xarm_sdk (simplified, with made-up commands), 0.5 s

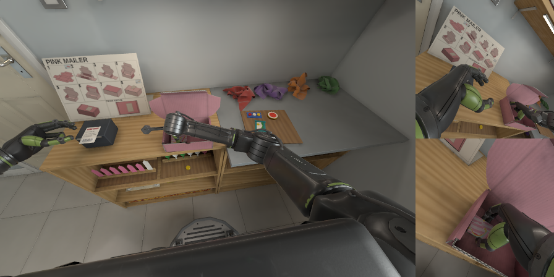R 525 72 18, 0 0 -100, 100 3 0, 47, tips 15 17 124, 24 79 125, 6 79 125, -10 43 56, -22 41 51. L 461 407 189, 29 -92 -26, -95 -30 0, 41, tips 15 -19 124, 23 -75 125, 6 -75 125, -10 -41 66, -21 -39 60. Base. Head -8 52. Camera 96 -8 541, 61 -9 -79, -14 -99 0
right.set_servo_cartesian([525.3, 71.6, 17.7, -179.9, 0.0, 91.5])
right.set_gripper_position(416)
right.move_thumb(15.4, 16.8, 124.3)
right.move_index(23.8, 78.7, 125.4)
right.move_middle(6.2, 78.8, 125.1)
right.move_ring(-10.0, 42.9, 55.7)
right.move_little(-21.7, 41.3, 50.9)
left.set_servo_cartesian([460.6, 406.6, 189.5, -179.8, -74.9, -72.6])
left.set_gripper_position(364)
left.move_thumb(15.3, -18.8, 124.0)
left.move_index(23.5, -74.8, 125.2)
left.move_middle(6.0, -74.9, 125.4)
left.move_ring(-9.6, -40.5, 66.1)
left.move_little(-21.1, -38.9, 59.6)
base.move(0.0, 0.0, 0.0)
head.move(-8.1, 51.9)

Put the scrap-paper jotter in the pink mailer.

right.set_servo_cartesian([524.9, 71.5, 16.6, -179.9, -0.1, 91.6])
right.set_gripper_position(507)
right.move_thumb(15.3, 10.2, 124.4)
right.move_index(24.0, 84.3, 125.6)
right.move_middle(6.3, 84.5, 125.1)
right.move_ring(-10.0, 42.6, 56.6)
right.move_little(-21.0, 40.5, 51.5)
left.set_servo_cartesian([460.8, 406.9, 189.4, -179.6, -74.9, -72.7])
left.move_thumb(14.6, -19.1, 124.0)
left.move_index(23.4, -74.9, 125.2)
left.move_middle(6.0, -75.0, 125.3)
left.move_ring(-9.6, -40.8, 65.9)
left.move_little(-20.9, -38.8, 59.7)
